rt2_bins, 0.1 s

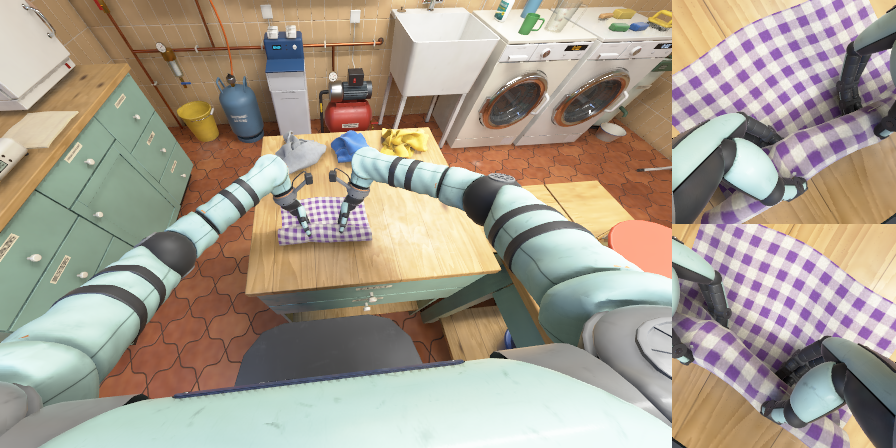R 434 -60 853, -80 34 -49, 52 0 -85, 22, tips 12 21 105, 18 56 105, 4 57 106. L 432 36 851, -80 -34 -49, -52 0 86, 21, tips 13 -21 104, 18 -56 105, 3 -54 105. Base. Head -6 54. Camera 98 -7 1425, 53 -6 -85, -10 -100 1

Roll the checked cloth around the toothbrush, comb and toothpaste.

0 130 128 128 127 117 128 167 128 127 128 128 129 128 128 129 128 130 128 128 128 119 128 162 128 130 128 128 126 128 128 127 128 128 128 128 128 128
